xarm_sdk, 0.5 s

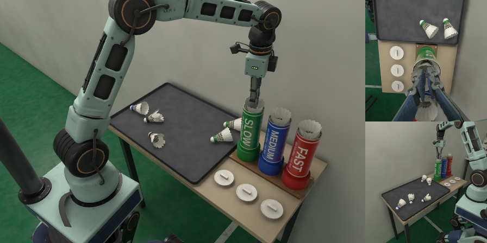R 511 -262 270, 0 0 -100, 99 17 0, 7. Camera -214 -517 845, 60 46 -66, 56 -82 -6
arm.set_servo_cartesian([511.3, -262.2, 270.0, 179.9, 0.3, 99.6])
arm.set_gripper_position(43)

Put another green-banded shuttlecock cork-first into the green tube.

arm.set_servo_cartesian([511.6, -263.0, 262.7, 179.9, 0.3, 99.6])
arm.set_gripper_position(52)
